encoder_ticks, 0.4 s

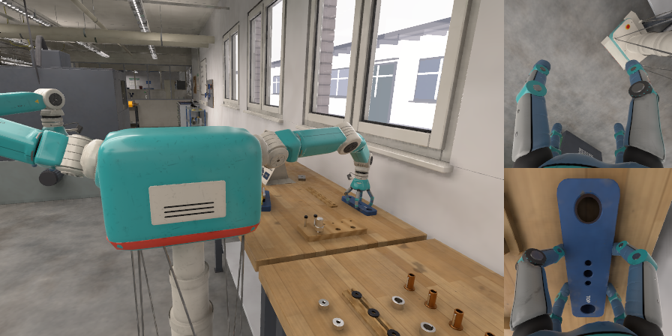R joints 30 96 -79 50 -46 60 -95, 230 -805 16, 0 0 -100, -72 -70 0, 77, tips 0 -45 123, 46 0 123, 0 46 123, -45 0 123. L joints 67 109 -45 129 -62 95 -48, 291 402 278, 0 0 -100, 0 -100 0, 126, tips 0 73 123, 73 0 123, 0 -73 123, -73 0 123. Torso joints 499. Base. Camera -841 56 529, 92 -29 -26, -30 -96 1
2391,3143,1145,2614,1522,2727,968,77,0,-45,123,46,0,123,0,46,123,-45,0,123,2808,3289,1537,3513,1337,3127,1500,126,0,73,123,73,0,123,0,-73,123,-73,0,123,499,0,0,2048

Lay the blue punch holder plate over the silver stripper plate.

2418,3216,1153,2724,1485,2724,1038,63,0,-8,109,-7,0,97,0,-6,98,7,0,97,2804,3299,1533,3513,1338,3119,1489,126,0,73,123,73,0,123,0,-73,123,-73,0,123,499,0,0,2048
